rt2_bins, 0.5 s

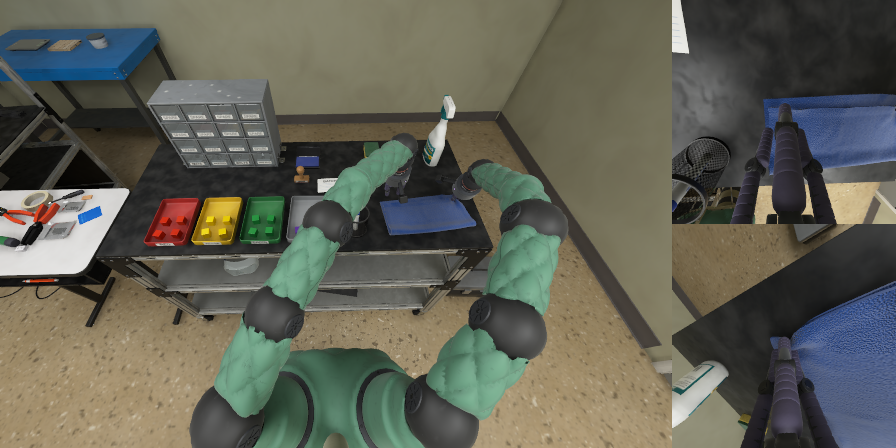R 701 -489 23, 39 -13 -91, -92 -14 -37, 9. L 681 -224 96, 25 -8 -97, 53 -82 21, 32. Camera 49 -6 790, 57 -1 -82, -3 -100 0

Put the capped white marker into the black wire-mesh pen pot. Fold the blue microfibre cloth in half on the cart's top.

0 130 124 132 138 128 128 196 128 128 128 128 128 128 175
